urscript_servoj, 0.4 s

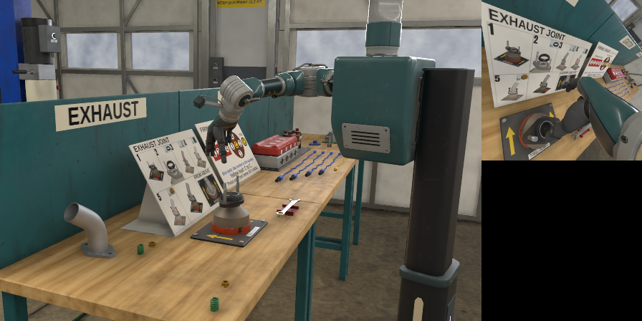R joints 92 24 -96 107 -125 99 -69, 538 -12 233, 0 0 -100, 87 -49 0, 96, tips 15 -12 123, 24 106 124, 6 106 125, -10 41 66, -22 39 60. Torso joints 801. Base. Camera -313 1005 491, 59 -78 -20, -80 -60 2
servoj([1.6012, 0.4238, -1.6731, 1.8760, -2.1734, 1.7219, -1.2003])
rq_move(0)
set_thumb([0.015, -0.012, 0.123])
set_index([0.024, 0.106, 0.124])
set_middle([0.006, 0.106, 0.125])
set_ring([-0.010, 0.041, 0.066])
set_little([-0.022, 0.039, 0.060])
set_torso([0.801])
set_base([0.000, 0.000, 0.0000])

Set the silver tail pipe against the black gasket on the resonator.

servoj([1.5989, 0.4225, -1.6749, 1.8713, -2.1752, 1.7188, -1.2022])
set_ring([-0.010, 0.041, 0.065])
set_little([-0.021, 0.039, 0.060])
set_base([0.012, -0.012, 0.1285])
